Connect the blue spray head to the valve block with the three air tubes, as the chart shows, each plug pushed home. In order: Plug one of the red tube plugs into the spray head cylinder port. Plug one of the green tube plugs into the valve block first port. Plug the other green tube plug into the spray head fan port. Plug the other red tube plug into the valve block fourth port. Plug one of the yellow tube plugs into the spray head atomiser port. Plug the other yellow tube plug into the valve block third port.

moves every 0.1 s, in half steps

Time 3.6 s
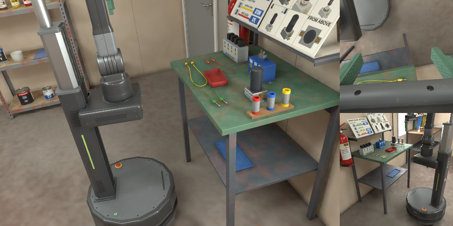C532 R412583648499600501488499599110e418514557

R502500499
R507500500
R517504500501498497493
R537508504501494494500
R558514506502490492486
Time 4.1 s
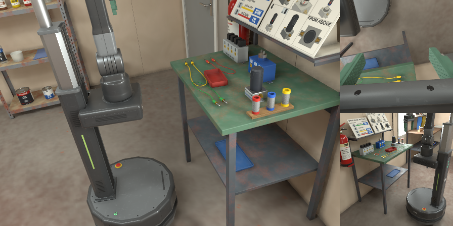C532 R418585649502600501485499599096e417514557

R576518508502486492500
R588522507502484489494
R593524508504482488500
R594528510504480488493
R596530509504480488500
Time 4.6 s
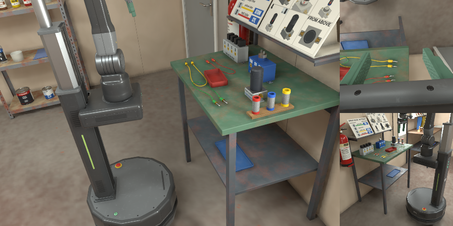C532 R441591652511599504470499595083e416514561

R596530509504478488493
R593532508504476488500
R592534509505476489494
R592534509506476491500
R592536509506474491494
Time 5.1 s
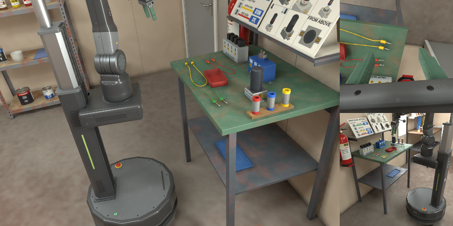C532 R466600654517598511450499586064e416514569

R590536511504472492500
R587538510504470492494
R585540507505468494500
R583540504505466494494
R580540503504466495500
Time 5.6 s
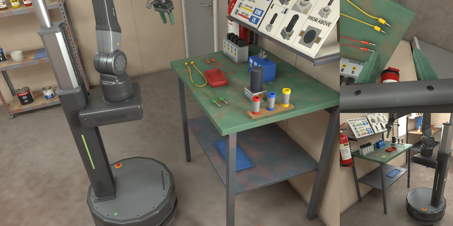C532 R488611657518596521427499568052e423515580

R576540504504466495495
R572540502505466497500
R568540499505466497495
R567540498505468497500
R564542497503466498496
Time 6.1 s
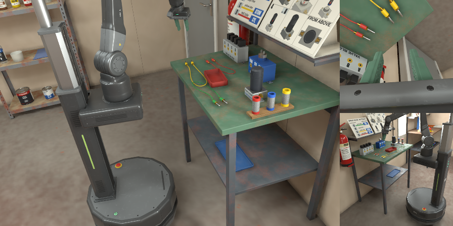C532 R507622657512595529409499542038e435518590

R562544498503466498500
R562546498503466498500
R562546498502466499500
R562548498502466499495
R560550499502466499500
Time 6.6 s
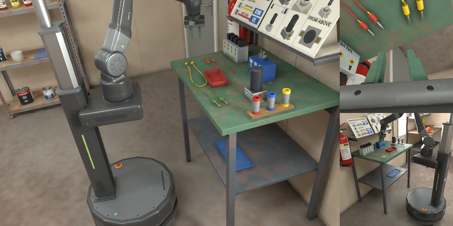C532 R524635658503594533401499511033e453526599

R562554501502466499500
R562558501502466499500
R560564499500466500500
R556562500500468500500
R550560502500470500503
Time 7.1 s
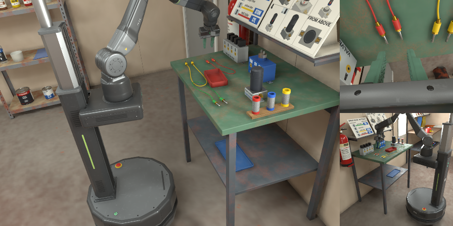C532 R541651658492594533402498480033e473540608

R542552500502476499500
R532544500502482499500
R522532497501486497500
R513520498499490498495
R506508498
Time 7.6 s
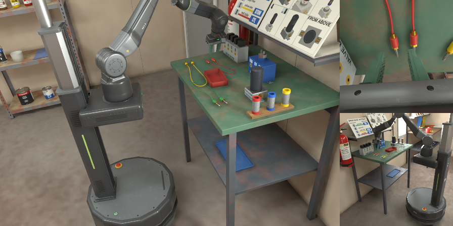C532 R548661659488594531406499466036e484551611

R502502499
R499498498502500499505
hold
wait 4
R498496497
hold
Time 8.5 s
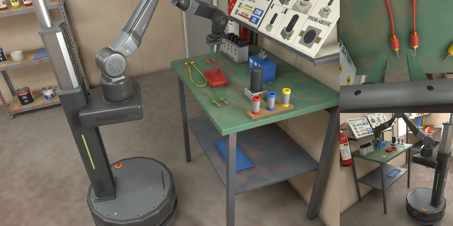C532 R548661659488594531406499466031e484551611

R498496497
hold
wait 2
R498502501500498500500
R498510504500496500500
R498520508500494500500
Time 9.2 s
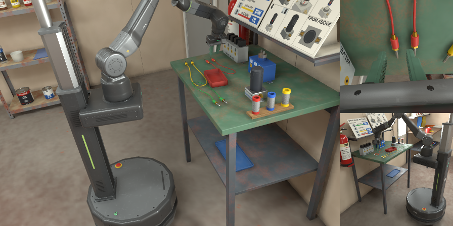C532 R548663659487594531407499464031e484552612

R498530511500494500500
R497536509500496500500
R496536505500498500500
R496532501500498500500
R497524499
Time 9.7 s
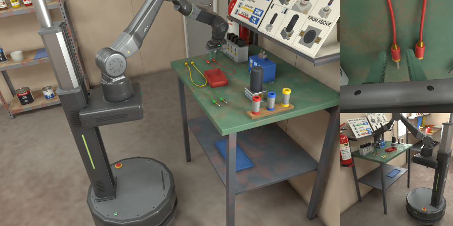C532 R547672661486594530408499461031e487557615

R497514499
R499508498
hold
hold
R499498498500500500469
hold
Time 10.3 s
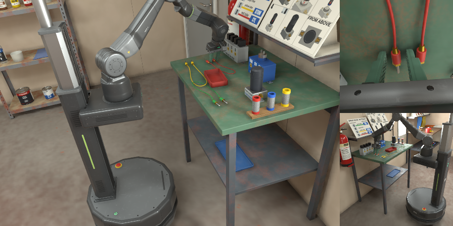C532 R547674662486594530408499461031e488559616

hold
hold
hold
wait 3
R498488497
R498478497502502499500
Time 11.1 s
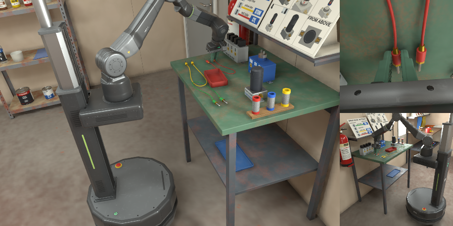C532 R547673662486594530408499461014e488559616

R500462493502504499500
R501450487500508500500
R505446475500518500500
R507452464500526500500
R509462457500532500500
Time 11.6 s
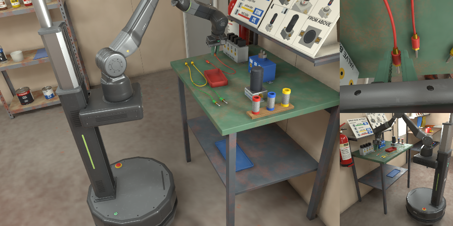C532 R548662657490594532404499473014e484550610

R511472456500534500500
R513480455500534500500
R513482455500534500500
R513484455500534500500
R511488456500534500500
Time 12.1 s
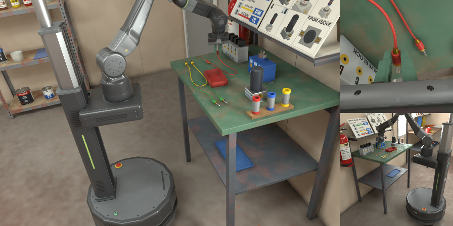C532 R552656645501594534400499505014e481544603

R511492456500534500500
R513492455500534500500
R513494455500534500500
R514496454499534498500
R513498452499534498500
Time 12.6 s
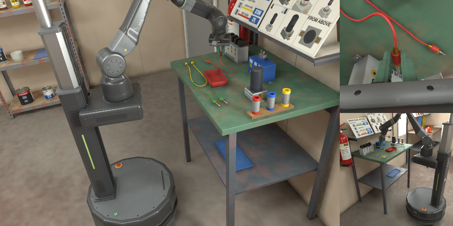C532 R556655633512594532407499536014e479540598

R512500450500532500500
R514500449500534500500
R515502448500534500500
R516502450500534500500
R516504450500534500500
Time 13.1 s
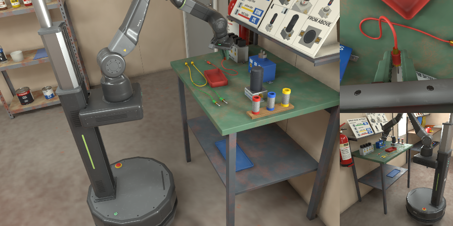C532 R560656620521594527422499563014e479538593

R516506450499534498500
R517506447497534499500
R520508445500534500500
R523508445500534500500
R526510443500534500500
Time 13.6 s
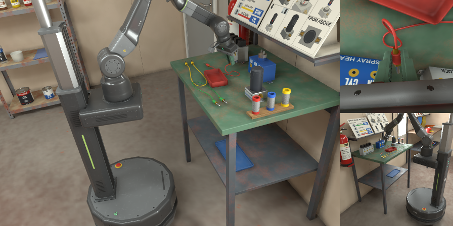C532 R565658606528594519446499584014e481539589

R528512446499532498500
R534514450499530498500
R538516457500526500500
R536516468500520500500
R530514477499514498500
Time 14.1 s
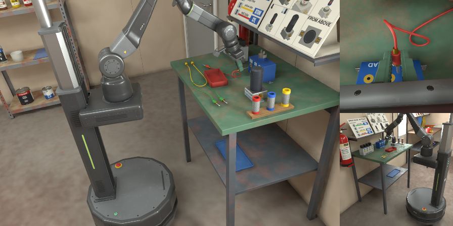C532 R575662594531594511469499595014e488544586

R521508485499508498500
R513504491500504500500
hold
R501498497
R499498498
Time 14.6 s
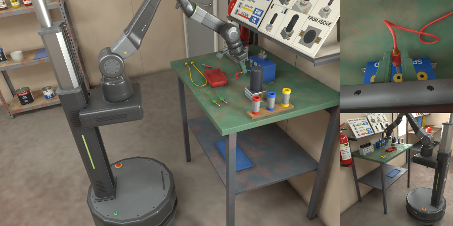C532 R578664592532594510473499596014e490546586

hold
hold
hold
R498498501
hold
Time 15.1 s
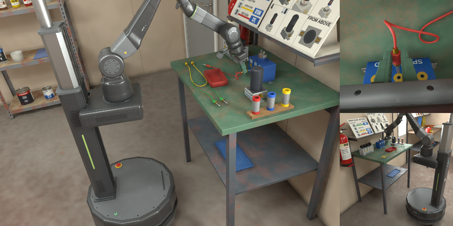C532 R578664592532594510473499596014e491546586

hold
hold
hold
hold
hold
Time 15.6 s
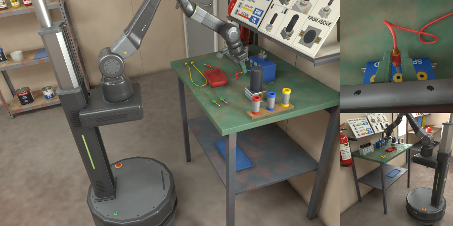C532 R578664592532594510473499596014e491546586

hold
hold
hold
R504498499502502499500
R511498502
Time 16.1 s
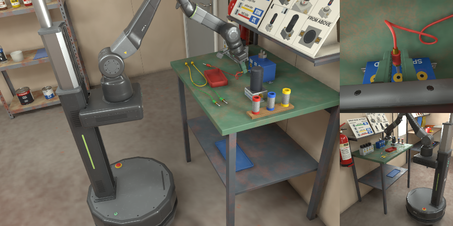C532 R579664592532594510473499596014e491546586

R514498503
R514498503499500498500
R508498502
hold
hold
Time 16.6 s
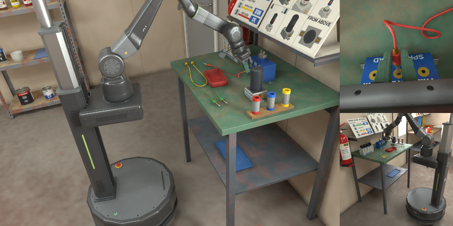C532 R582664593533594509474500596014e492548586

hold
hold
hold
hold
hold
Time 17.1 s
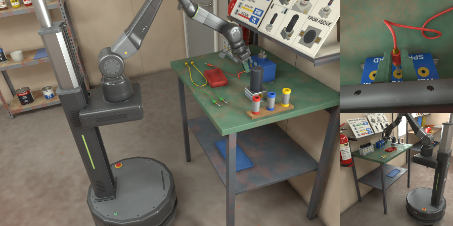C532 R582664593533594509474500596014e492548586

hold
R503498501
R508498502
R512498504
R515496504
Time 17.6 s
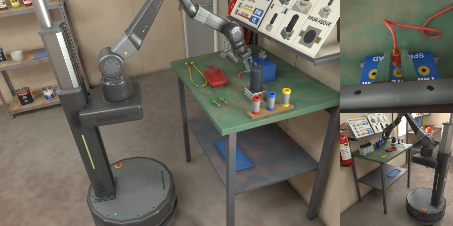C532 R583664593533594510474499596014e493549586

R518498505
R518498505
R519498504
R519498504
R519498504
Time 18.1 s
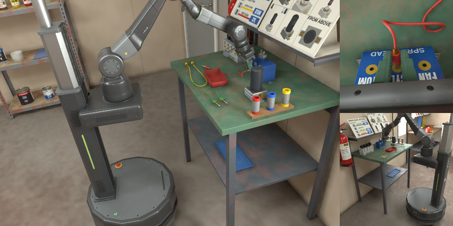C532 R587664594532594509474499596014e495552587

R519498504
R519498504
R517498503
R514498503
hold
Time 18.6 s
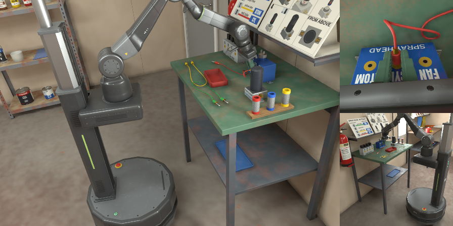C532 R590663595531594509474499596014e496553587

hold
hold
hold
hold
hold
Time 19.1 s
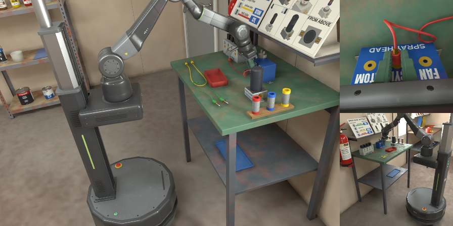C532 R590663595532594509474499596014e497553587

hold
hold
hold
hold
hold
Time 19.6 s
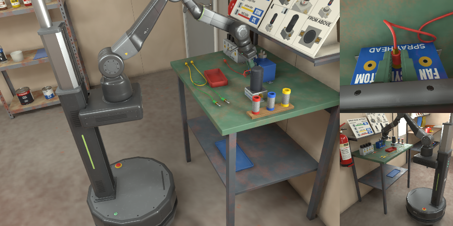C532 R590663595532594509474499596014e497553587

hold
hold
hold
hold
hold
